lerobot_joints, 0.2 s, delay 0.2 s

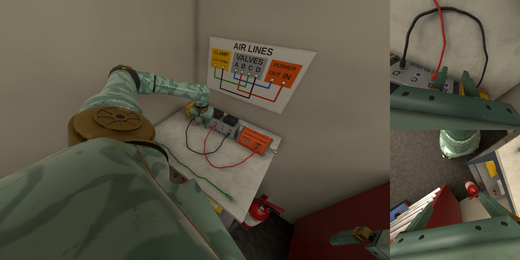R joints 104 36 -108 118 -115 90 -127, 389 -134 185, 0 0 -100, 0 100 0, 110. L joints 66 83 -82 100 99 -78 76, 397 506 96, 11 7 -99, -55 84 -1, 36. Torso joints 406. Base. Head 59 45. Camera 86 70 586, 37 61 -70, 85 -52 0
{"right_j1.pos": 103.9, "right_j2.pos": 36.4, "right_j3.pos": -107.7, "right_j4.pos": 117.7, "right_j5.pos": -115.1, "right_j6.pos": 90.5, "right_j7.pos": -126.9, "right_grip.pos": 100, "left_j1.pos": 66.4, "left_j2.pos": 83.1, "left_j3.pos": -82.3, "left_j4.pos": 100.1, "left_j5.pos": 99.0, "left_j6.pos": -78.1, "left_j7.pos": 75.6, "left_grip.pos": 32, "t1.pos": 405.9, "forward.pos": 0.0, "left.pos": 0.0, "turn_left.pos": 0.0, "pan.pos": 58.7, "tilt.pos": 44.7}

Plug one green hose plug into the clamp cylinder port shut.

{"right_j1.pos": 103.9, "right_j2.pos": 36.3, "right_j3.pos": -107.7, "right_j4.pos": 117.7, "right_j5.pos": -115.1, "right_j6.pos": 90.5, "right_j7.pos": -126.8, "right_grip.pos": 100, "left_j1.pos": 61.3, "left_j2.pos": 98.1, "left_j3.pos": -84.7, "left_j4.pos": 107.8, "left_j5.pos": 97.7, "left_j6.pos": -71.4, "left_j7.pos": 97.2, "left_grip.pos": 29, "t1.pos": 405.9, "forward.pos": -0.1, "left.pos": -0.1, "turn_left.pos": 0.0, "pan.pos": 58.6, "tilt.pos": 44.7}
